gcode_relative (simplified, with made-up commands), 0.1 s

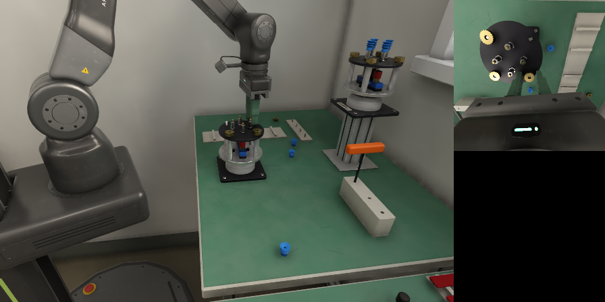R 498 -40 965, -1 0 -100, 25 97 0, 28. Base. Camera 119 -612 1259, 40 76 -51, 88 -47 -1

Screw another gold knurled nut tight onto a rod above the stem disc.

G91 G1 X0.0 Y0.0 Z0.0 A0.0 B-0.2 C1.1 S0.4
